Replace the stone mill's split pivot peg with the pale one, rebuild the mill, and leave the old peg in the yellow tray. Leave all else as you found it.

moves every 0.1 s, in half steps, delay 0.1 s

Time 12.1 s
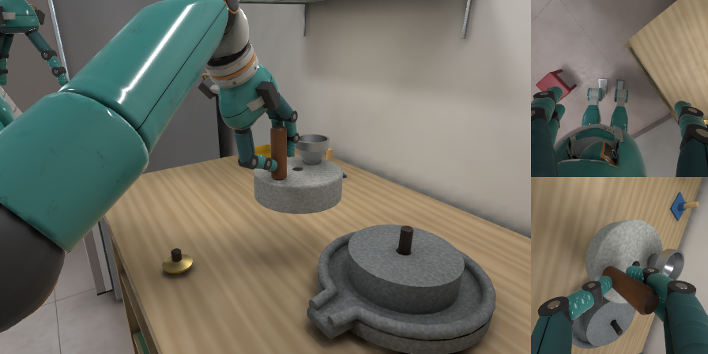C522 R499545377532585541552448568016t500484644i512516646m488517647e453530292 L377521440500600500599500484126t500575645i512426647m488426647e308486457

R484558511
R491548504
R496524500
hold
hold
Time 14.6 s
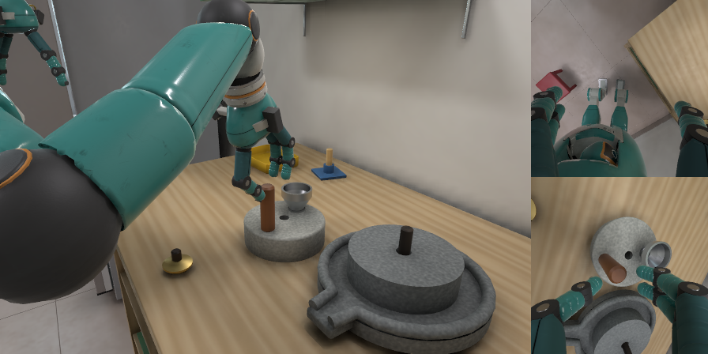C522 R498553379520594528558466574043t500469645i512529647m488531647e461527298 L377521440500600500599500484126t500575645i512426647m488426647e308486457

R566476460512556514500
R578488456514564515500t500499500i500501500
R584496453515568518500
R588502450515568518500
R588502450514566515500
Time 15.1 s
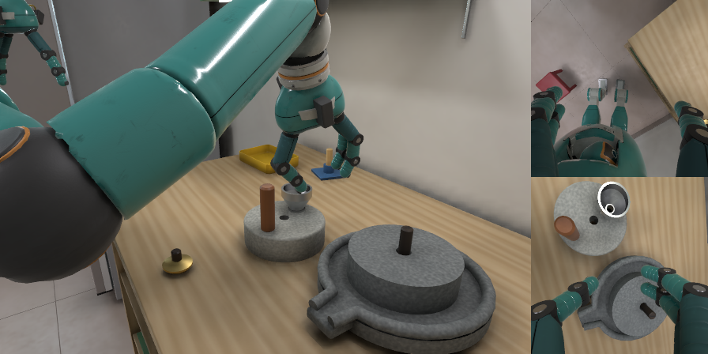C522 R518548368520594529592472527049t500467645i512533646m488533647e462524299 L377521440500600500599500484126t500575645i512426647m488426647e308486458

R588502450514566515500e517498518
R582504453514564515500
R570510461512558514500
R549524473508538510500
R529532487503518502500
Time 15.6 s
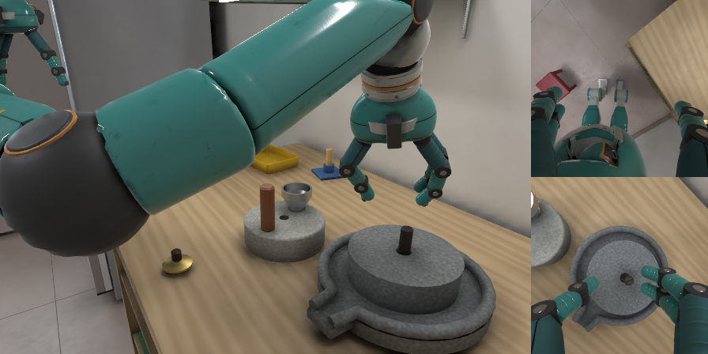C522 R539550356522593528594487470049t500467645i512533646m488533647e466523303 L377521440500600500599500484126t500575645i512426647m488426647e308486458

R513524494
R504508498500500500500
hold
hold
R499526497
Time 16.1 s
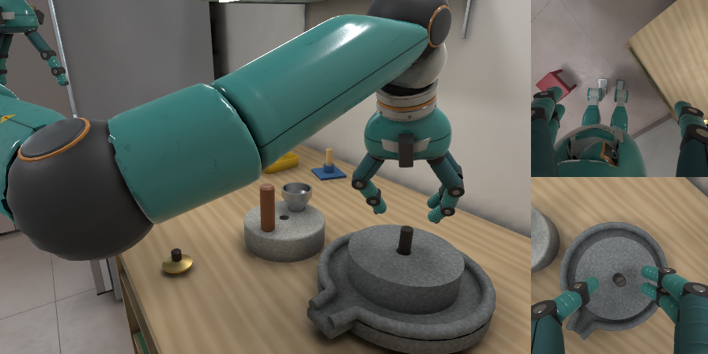C522 R542554355522593528593488466049t500467645i512533646m488533647e467524304 L377521440500600500599500484126t500575645i512426647m488426647e308486458

R499552495
R499556495
R499546497
R499528497
hold
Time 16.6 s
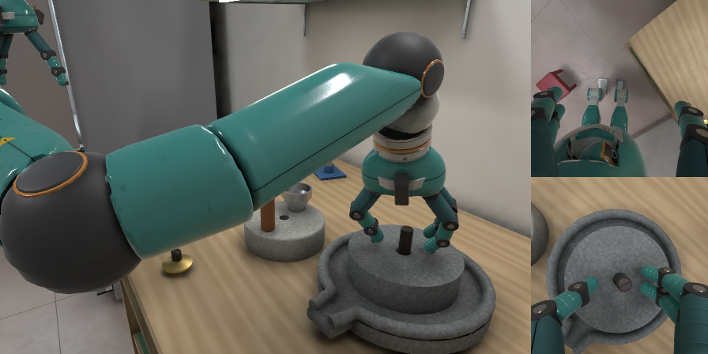C522 R542566354522593528593488466049t500467645i512533646m488533647e465529303 L377521440500600500599500484126t500575645i512426647m488426647e308486458

R500500500
hold
Rt500504500i500496500m500495499
Rt500511500i500488500m500487499
Rt500511500i500488500
Rt500511500i500488500m500488500
Rt500511500i500488500m500489500
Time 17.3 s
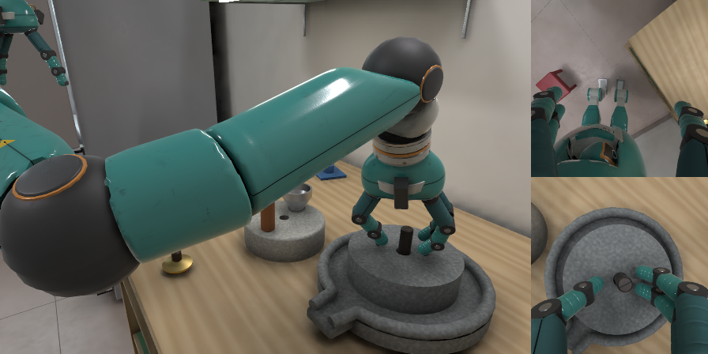C522 R542566353522593528593488466032t500475645i512525647m488524646e465530302 L377521440500600500599500484126t500575645i512426647m488426647e308486458

Rt500502500i500498500m500499500
Rt500511496i500491497m500491497
Rt500504500i500495500m500495500
Rt500503501i500496501m500497501
Rt500497502i500502501m500502501
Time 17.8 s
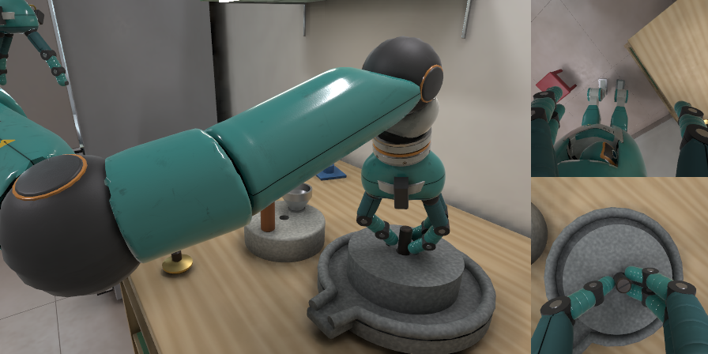C522 R542566353522593528593488466009t500487643i512513645m488513645e465530302 L377521440500600500599500484126t500575645i512426647m488426647e308486458

Rt500509496i500493497m500494497
Rt500518490i500486493m500487493
Rt500520490i500484493m500484493
R500490500t500516493m500486495
R499478502i500488495
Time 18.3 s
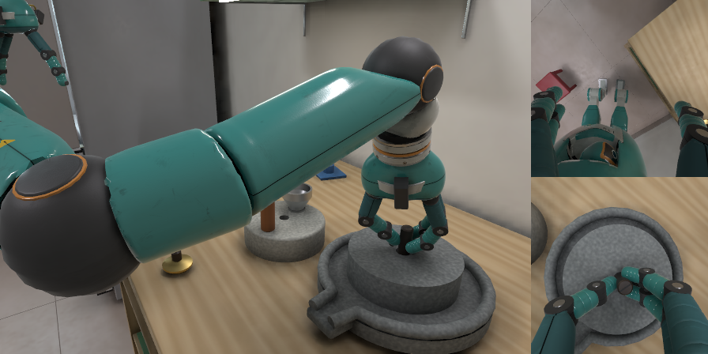C522 R542566353522593528593488466004t500489643i512510645m488511645e465530302 L377521440500600500599500484126t500575645i512426647m488426647e308486458

R499462502
R500450504t500514494m500487495e508482507
R494448522t500512495i500490496m500488496
R484456542t500511495i500491497m500489496
R475476573497500501500t500510496i500492497m500490496
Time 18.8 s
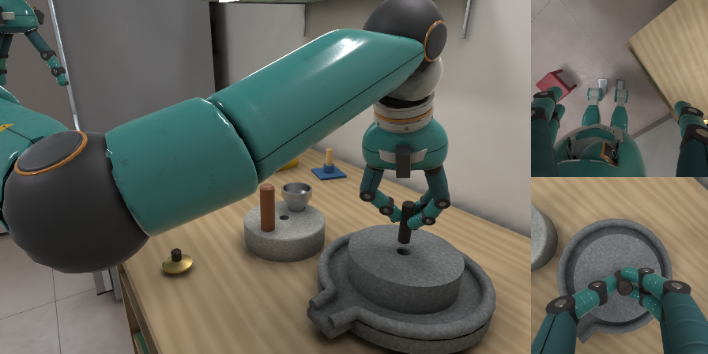C522 R541556355522593528593488466004t500490644i512510645m488511646e466526304 L377521440500600500599500484126t500575645i512426647m488426647e308486458

R466498599t500508497i500493498m500492497
R462508610497498501500t500507497i500494498m500493497
R460510609t500506497i500495498m500494498
R460508609t500505498i500496498m500495498
R459508611497498501500i500497498
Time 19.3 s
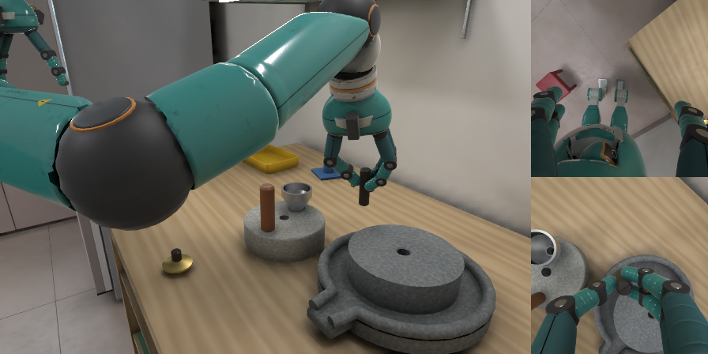C522 R532554380522594526594488467005t500489644i512510646m488511646e472522311 L377521440500600500599500484126t500575645i512426647m488426647e308486457

R461508612t500504498i500497499
R463510608
R463510608499498502500t500505498
R463508608497498501500t500506498i500496499m500494498
R464508607t500507498
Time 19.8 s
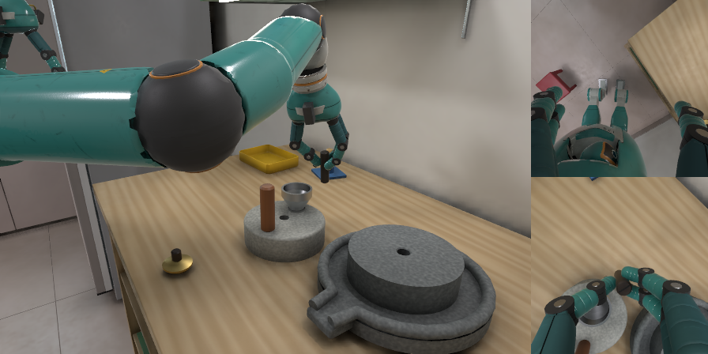C522 R522557410521595524594487468006t500488644i512510646m488511646e481517328 L377521440500600500599500484126t500575645i512426647m488426647e308486457

R463508608500498500500
R461508607499498502500t500506498i500495498m500493498
R460506609t500505498i500496498m500494498
R460506609498498499500t500504499i500497499m500495499
R460508609498498499500t500503499i500498499m500496498
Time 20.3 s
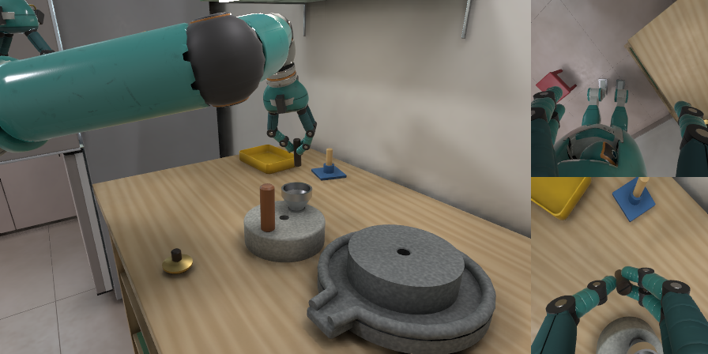C522 R511559439520595523594487470005t500489645i512510646m488511646e485507353 L377521440500600500599500484126t500575645i512426647m488426647e308486457

R460510609t500502499m500497499
R463510608499500502500t500502499i500499500
R465514605497498501500t500501499m500498499e460476613
R467518597i500500501e459492604
R476530567i500499500
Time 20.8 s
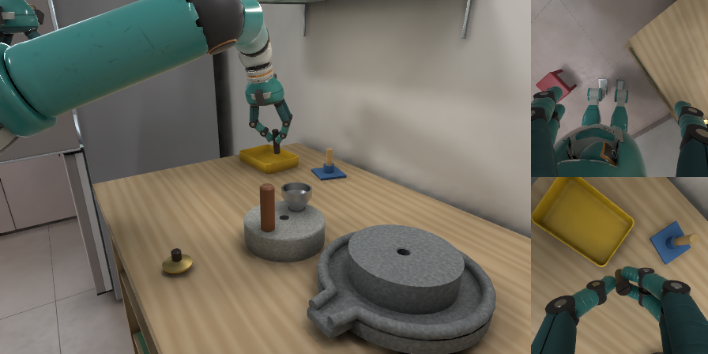C522 R501561468520596520595487471006t500488645i512511646m488511646e477496383 L377521440500600500599500484126t500575645i512426647m488426647e308486457

R485536537t500503499i500499499m500497499
R494526513t500504499i500497499
Ri500497499m500496499
R500500500t500505499i500497499
Rt500504499
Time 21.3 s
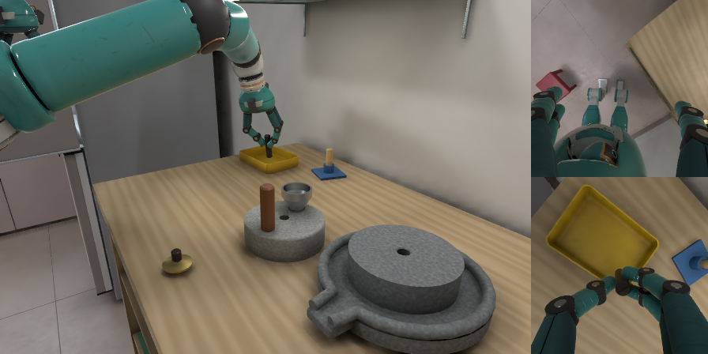C522 R497568478520596520595487471007t500488645i512511647m488511646e473497394 L377521440500600500599500484126t500575645i512426647m488426647e308486457

R500502500499500502500t500503499i500498499m500497499
R503520502497500505500t500501499i500499499m500498499
R505538503495500509500
R505542503495500509500t500501500i500500499
R503532502496500507500t500502499i500499500
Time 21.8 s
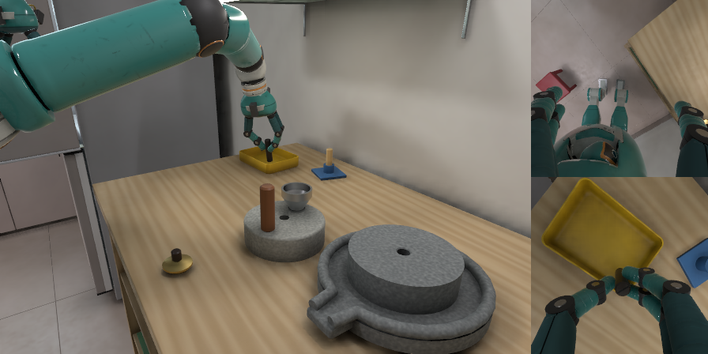C522 R498572479516597518595489472007t500487645i512511646m488511646e472498397 L377521440500600500599500484126t500575645i512426647m488426647e308486457

R502518501t500504498i500498499m500497498
R500506500m500497499
Rt500503499m500498499
Rt500504499i500496499m500497499
Rt500503499i500497499
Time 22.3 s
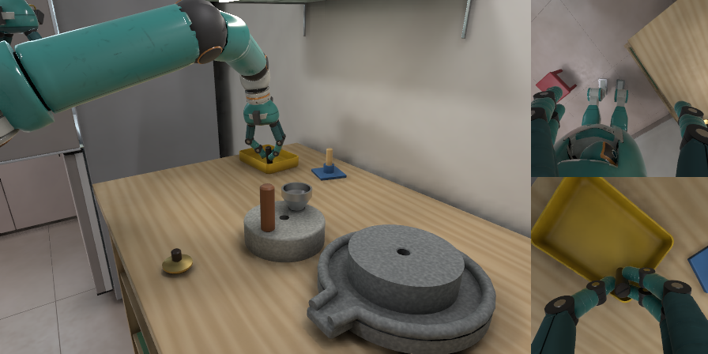C522 R498577479513598516596492472006t500488645i512511646m488511646e471501399 L377521440500600500599500484126t500575645i512426647m488426647e308486457

R500498500t500501500i500499500m500499500
R500496500t500499500i500501500m500501500
R500488500t500498500i500503500m500502500
R500480500t500497500i500504500m500504500
R500464500t500496500i500505500m500505500
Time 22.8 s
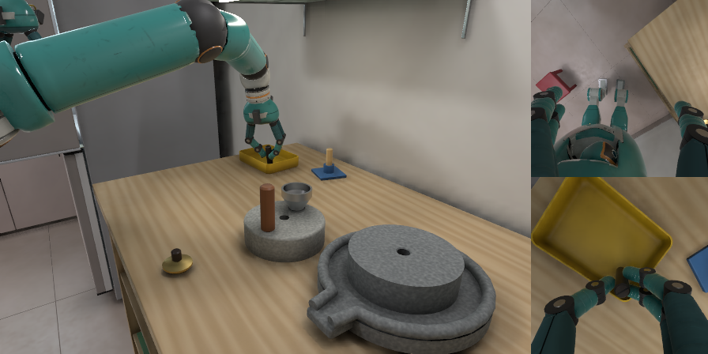C522 R498575479513598517596492472009t500486645i512512646m488512646e471500399 L377521440500600500599500484126t500575645i512426647m488426647e308486457

R503450499t500488500i500512500m500513500
R516444496500502500500t500485500i500515500m500515500
R537450489501504498500t500487500
R562466482505508496500i500508500m500508500
R585482474509512493500
